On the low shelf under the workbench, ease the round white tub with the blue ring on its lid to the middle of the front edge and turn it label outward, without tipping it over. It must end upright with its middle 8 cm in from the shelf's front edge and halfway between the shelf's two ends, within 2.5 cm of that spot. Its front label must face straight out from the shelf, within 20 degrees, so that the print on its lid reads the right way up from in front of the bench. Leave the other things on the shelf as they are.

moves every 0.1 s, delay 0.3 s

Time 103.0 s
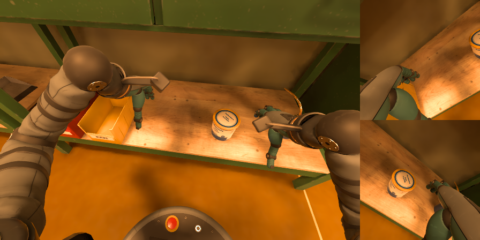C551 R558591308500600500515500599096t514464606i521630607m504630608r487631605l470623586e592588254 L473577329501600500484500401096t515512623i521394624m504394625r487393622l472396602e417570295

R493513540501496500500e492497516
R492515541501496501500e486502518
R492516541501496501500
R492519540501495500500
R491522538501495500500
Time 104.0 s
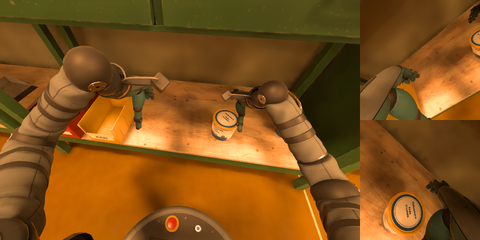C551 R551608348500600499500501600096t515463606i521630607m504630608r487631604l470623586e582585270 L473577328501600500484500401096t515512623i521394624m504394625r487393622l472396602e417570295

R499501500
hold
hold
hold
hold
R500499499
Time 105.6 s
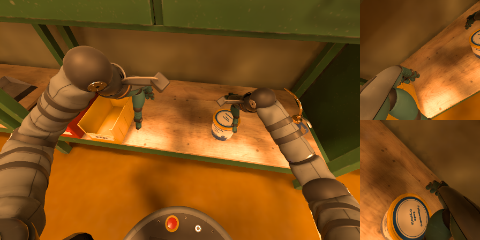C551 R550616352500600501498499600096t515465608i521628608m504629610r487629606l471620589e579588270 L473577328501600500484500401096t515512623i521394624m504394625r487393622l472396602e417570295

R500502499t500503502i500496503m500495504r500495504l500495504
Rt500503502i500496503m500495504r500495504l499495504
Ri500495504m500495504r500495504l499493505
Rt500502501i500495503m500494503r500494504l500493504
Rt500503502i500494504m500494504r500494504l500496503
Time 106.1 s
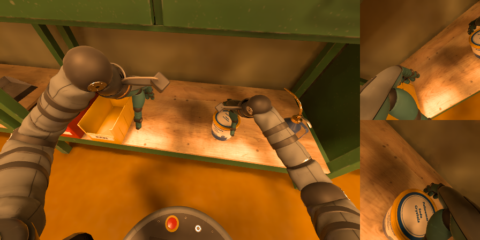C551 R550622352500600501498499600096t515471613i521619616m504620617r487620613l473609599e579590269 L473577328501600500484500401096t515512623i521394624m504394625r487393622l472396602e417570295

Rt499504503i500499500m500494503r500493503
Rt500504503m500495503r500493503
Rt500505503m500494502r500494502l500497502
Rt500505503m500499500r500496501l500495502
Rt500506503r500495500
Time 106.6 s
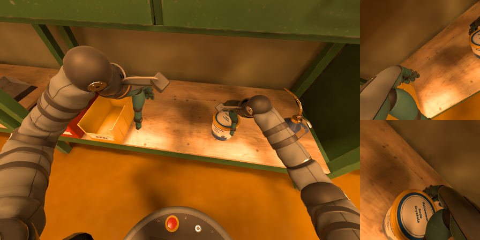C551 R550622352500600501498499600096t515476616i521615619m504612623r488612619l472602604e579590269 L473577328501600500484500401096t515512623i521394624m504394625r487393622l472396602e417570295

Rt500506503r500495500l500499501
R499500499500499500500t500504502m500498500r500503500l500507497
R494500500500497500500t500511503i500494502m500495501l500509495
R488499500500496500500t500523504i500489504m500492501
R480499499500493500500t502530505i500486505m501489502r500499501
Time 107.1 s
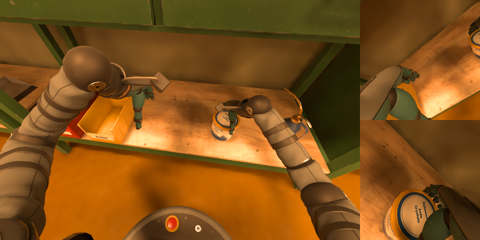C551 R550622352500600501498499600096t515483621i521616618m504610624r487604621l472595607e579590269 L473577328501600500484500401096t515512623i521394624m504394625r487393622l472396602e417570295

R473500499501489500500t502526504i500485505m501487502r500496501
R466500499501486500500i499484505m501486502r500495501
R461500499500485500500
R460500499500484500500r500498501
R460499499501484500500r500499500
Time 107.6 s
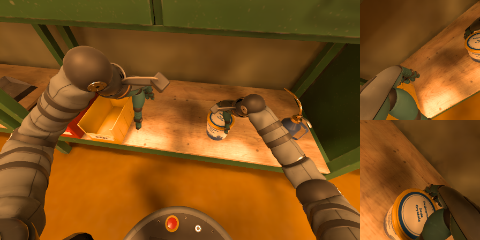C551 R543622352500600500486500599096t514488622i521615618m503611623r487607622l473601604e576590271 L473577328501600500484500401096t515512623i521394624m504394625r487393622l472396602e417570295

R460500499501484500500
R460500499501484501500m502487502r500497501
R461500499501485501500t500525503r500499501
R460500499501485501500
R460500499501484501500t500524503r500496501
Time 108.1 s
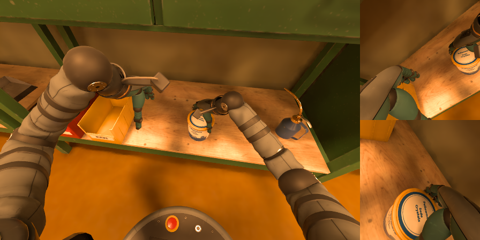C551 R521622351501600500457500590096t515487622i521615618m503610623r487607621l473601604e567589277 L473577328501600500484500401096t515512623i521394624m504394625r487393622l472396602e417570295

R462500499501485500500
R470500499501488500500t500523503i499483506m501485502
R480500498501492501500
R491500499501496501500
R497500499
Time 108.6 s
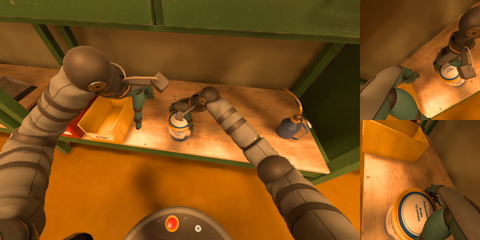C551 R501622351500600500434500575096t515488623i521615618m503611623r487607622l473601604e555585283 L473577328501600500484500401096t515512623i521394624m504394625r487393622l472396602e417570295

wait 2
R500499500t499511502i500491503m501493501r500498500l500502499
Rt501500500i500500501m500500501r500500501l500500501
R500499499t500499500i500501500m500501500r500501500l500501500
R500498499t500499500i500501499m500501499r500502499l500501499
Rt500499500i500501498m500501498r500502498l500502499
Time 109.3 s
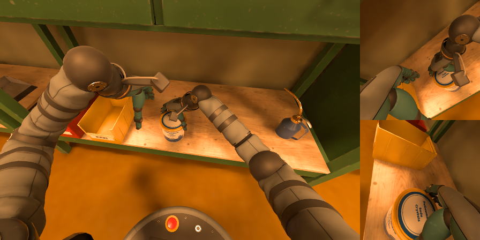C551 R494622351500600500426500567096t516488622i521616618m503611623r487607622l473602604e551584285 L473577328501600500484500401096t515512623i521394624m504394625r487393622l472396602e417570295

R501497499t500499500i500502498m500502498r500503498l500502499
R501496499t501494497i500508493m501508494r500508495l500510493
R501493499t501487492i500511492m501512490r501511493l500511491
R503483495t501483488i500509493m501512489r501513491l499514489
R507474489t499486488m501510491r501514489l497512489
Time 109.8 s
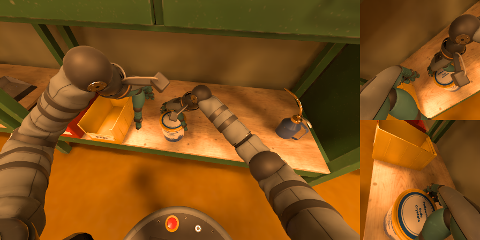C551 R494622351500600500426500568096t515483621i521619616m503614622r487610620l473604602e552584285 L473577328501600500484500401096t515512623i521394624m504394625r487393622l472396602e417570295

R514471478r500510491l497510490
R521472467t499497496e531502492
R525477459
R526482457
R523487462
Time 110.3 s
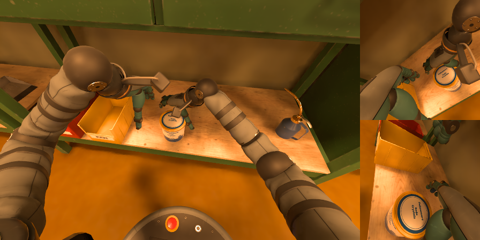C551 R496613347500600501426499568096t516465609i521630607m504629609r488627608l471621588e557584284 L473577328501600500484500401096t515512623i521394624m504394625r487393622l472396602e417570295

R517491471
R509496484
R503499494
hold
hold
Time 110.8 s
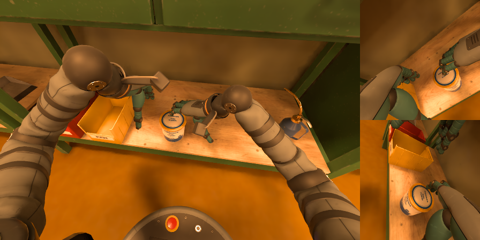C551 R509602326500600502426499568096t515463606i521630607m504631608r488630604l469625584e573586276 L473577328501600500484500401096t515512623i521394624m504394625r487393622l472396602e417570295

hold
hold
hold
hold
hold
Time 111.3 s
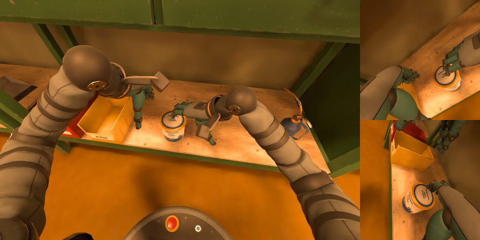C551 R509602324500600501426499568096t515463606i521630607m504631608r488630604l469625584e574586276 L473577328501600500484500401096t515512623i521394624m504394625r487393622l472396602e417570295

hold
hold
hold
hold
hold
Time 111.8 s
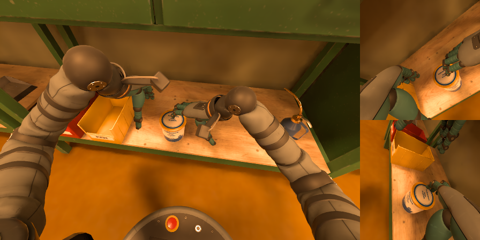C551 R509602324500600501426499568096t515463606i521630607m504631608r488630604l469625584e574586276 L473577328501600500484500401096t515512623i521394624m504394625r487393622l472396602e417570295

done
